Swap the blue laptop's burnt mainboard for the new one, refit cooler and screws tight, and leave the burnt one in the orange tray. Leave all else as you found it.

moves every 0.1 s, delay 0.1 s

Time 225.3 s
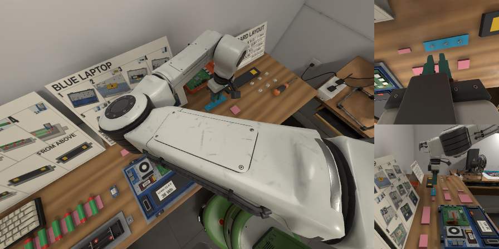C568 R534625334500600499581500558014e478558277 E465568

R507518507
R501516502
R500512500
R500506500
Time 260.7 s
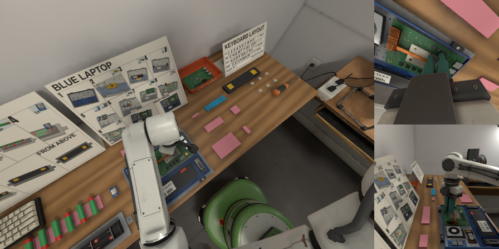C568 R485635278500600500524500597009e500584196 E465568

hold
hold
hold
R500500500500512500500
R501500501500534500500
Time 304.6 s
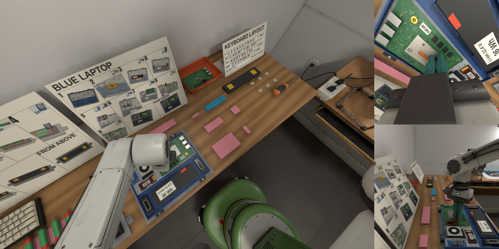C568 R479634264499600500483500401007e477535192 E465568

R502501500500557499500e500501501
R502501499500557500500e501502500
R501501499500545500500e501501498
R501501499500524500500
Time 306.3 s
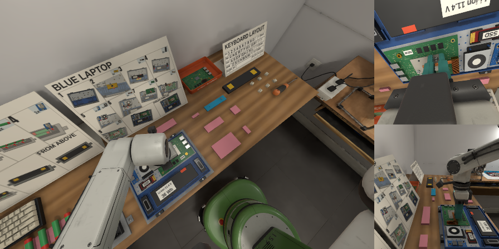C568 R479634264500600500417500444012e477535192 E465568

R500499500500451500500
R500499500500444500500
R500500500500443500500
R500500500500443500500e516529490
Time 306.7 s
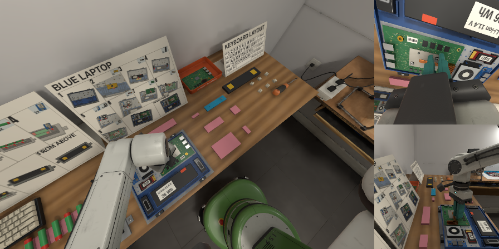C568 R480634264500600500471500404012e482544187 E465568

R500500500500442500500
R500500500500442500500
R500500500499443500500
R500499500499443500500
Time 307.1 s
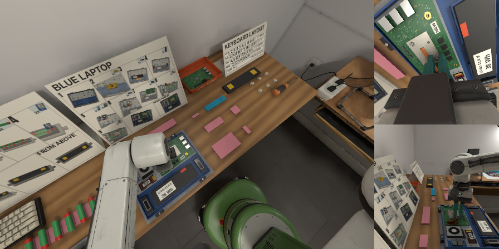C568 R479634264500600500550500414012e489556184 E465568

R500499500500443500500
R500500500500443501500
R501500500500443500500
R501500501500443500500
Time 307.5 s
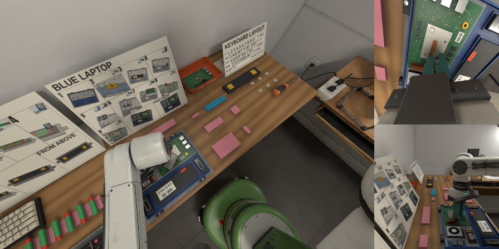C568 R479634264500600500597500477012e497568183 E465568

R500500500499443500500
R500500500499442500500
R500500500500442500500
R500500500500443500500
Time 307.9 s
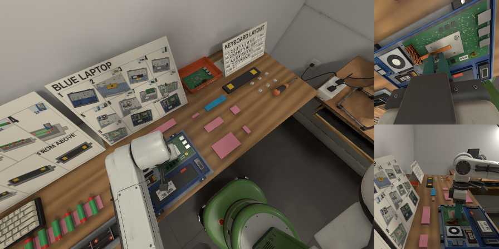C568 R479634264500600500583500556012e506580185 E465568

R500500500500443500500e518522509
R500500500500443500500e507509504
R500500499500443500500e499499500
R500500500500443500500e500500501
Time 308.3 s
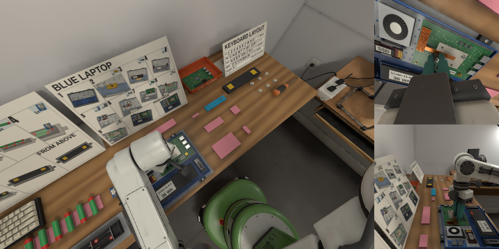C568 R479634264500600500516500599012e511586187 E465568

R500499501500443500500e500500501
R500499500500443500500e499499500
R501501500500443500500e497497498
R501502500500444500500e497496498
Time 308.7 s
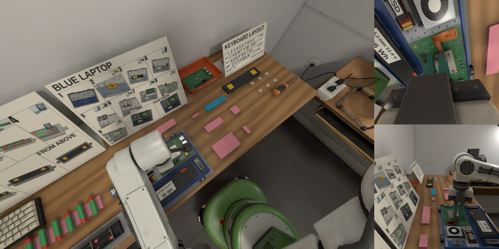C568 R479634264500600500439500579012e510586187 E465568

R500501500500456500500e495494498
R499501500500477500500
hold
hold
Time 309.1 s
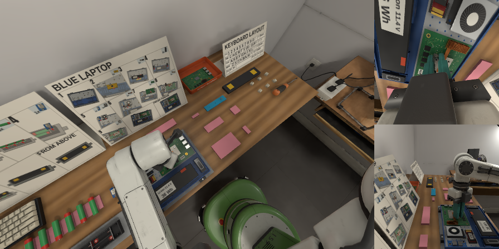C568 R480634264500600500408500540012e509584187 E465568

R500501500500500500488
hold
hold
hold
hold
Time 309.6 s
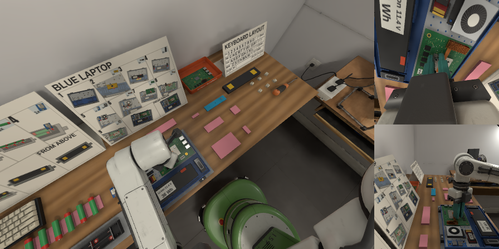C568 R479634264500600500408500540008e509584187 E465568

R500501499
R500501499500504500500
R500501499500523500500
R500501500499544500500e479474492
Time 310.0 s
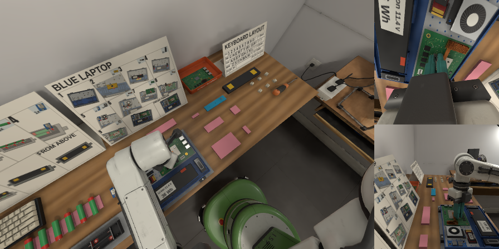C568 R479634264500600501413499550007e508583186 E465568

R500501500499556500500
R501501500500558500500
R501501500500558500500
R501501500499558500500e476468499
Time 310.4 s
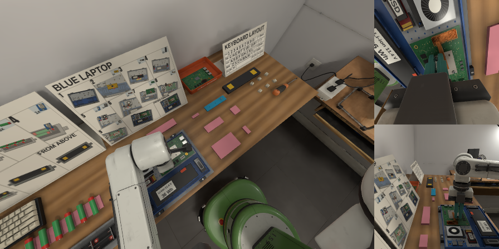C568 R479635264499600501475499597008e499570183 E465568

R501501500499558499500
R502501500499557499500
R502501499499557500500
R502501499499558500500e480470505
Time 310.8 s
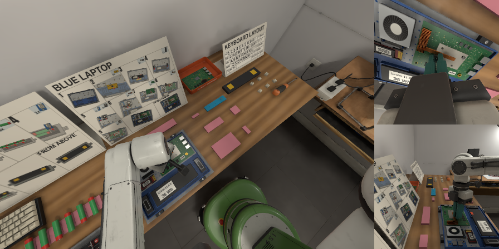C568 R479635264500600501553500585008e490558184 E465568

R501501499499558500500
R501501499499558500500
R500501500500557500500
R500501500500557500500
